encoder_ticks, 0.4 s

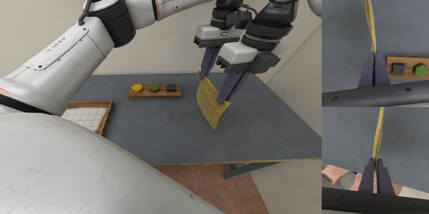R joints 103 13 -81 83 102 -103 31, 453 -21 191, 0 -1 -100, 66 -75 0, 7. L joints 105 10 -87 58 100 -102 -90, 555 70 192, 0 0 -100, -66 75 0, 2. Torso joints 330. Base. Camera 138 37 445, 56 31 -76, 48 -88 0
3225,2196,1122,2996,3208,873,2406,7,3241,2164,1054,2704,3183,882,1027,2,330,0,0,2048

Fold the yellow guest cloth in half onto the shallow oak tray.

3226,2196,1122,2997,3208,873,2407,6,3241,2166,1054,2707,3183,882,1029,0,330,0,0,2184
